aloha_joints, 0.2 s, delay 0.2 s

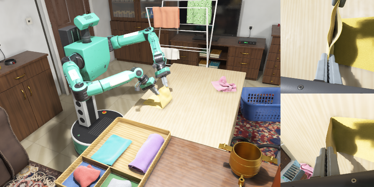R joints 84 39 -80 94 -112 63 -33, 741 -143 895, 55 29 -79, -83 8 -55, 2. L joints 105 19 -113 81 94 -36 -38, 755 -24 896, 46 -47 -76, -83 7 -55, 2. Torso joints 491. Base. Camera 1308 -1328 1668, -44 74 -51, 88 47 -7
[1.835, 0.337, -1.966, 1.418, 1.647, -0.621, -0.666, 0.02, 1.464, 0.687, -1.389, 1.641, -1.960, 1.091, -0.583, 0.02, 0.491, 0.000, 0.000, 0.000]

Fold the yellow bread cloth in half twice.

[1.856, 0.374, -2.050, 1.586, 1.348, -0.522, -0.365, 0.00, 1.417, 0.746, -1.423, 1.789, -2.113, 1.040, -0.459, 0.00, 0.492, 0.000, 0.000, 0.000]
